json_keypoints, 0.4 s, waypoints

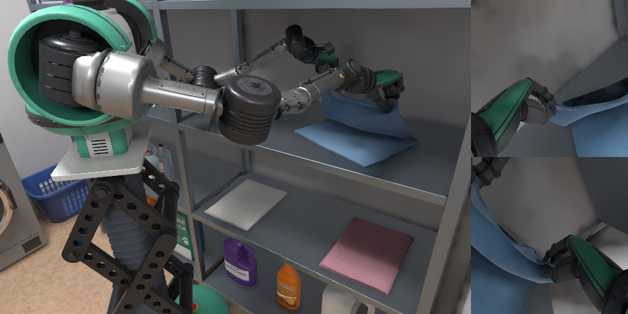R 720 29 539, 55 9 -83, 69 52 51, 2, tips 16 40 123, 23 57 125, 6 56 124, -11 43 56, -22 42 51. L 630 233 539, 21 10 -97, -82 -52 -24, 0, tips 18 -41 123, 24 -57 126, 6 -53 123, -10 -43 56, -22 -42 51. Camera 222 -805 872, 7 88 -47, 99 -12 -7
{"right": {"points": [654.9, 18.9, 638.8, 712.9, 23.6, 533.3, 728.0, 35.0, 544.3], "thumb": [15.9, 39.7, 123.0], "index": [23.4, 57.3, 125.0], "middle": [5.5, 55.9, 124.5], "ring": [-10.5, 42.8, 55.9], "little": [-22.0, 41.5, 50.8]}, "left": {"points": [604.2, 220.8, 655.4, 621.5, 228.1, 536.4, 637.9, 238.5, 541.2], "thumb": [17.6, -41.3, 123.2], "index": [24.2, -56.8, 125.5], "middle": [6.2, -52.6, 123.1], "ring": [-10.4, -43.1, 55.7], "little": [-21.9, -41.9, 51.0]}}

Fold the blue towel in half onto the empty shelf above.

{"right": {"points": [645.8, -5.7, 630.5, 684.8, 5.8, 517.1, 697.8, 19.0, 524.7], "thumb": [16.6, 52.8, 118.0], "index": [21.9, 48.9, 122.0], "middle": [5.9, 50.5, 122.1], "ring": [-10.8, 43.0, 55.7], "little": [-21.3, 40.9, 51.3]}, "left": {"points": [582.7, 203.1, 638.9, 588.0, 212.8, 519.0, 604.9, 222.9, 522.3], "thumb": [17.0, -54.6, 117.9], "index": [22.0, -48.1, 122.4], "middle": [5.2, -49.7, 122.0], "ring": [-10.6, -43.5, 55.4], "little": [-21.1, -41.0, 51.8]}}
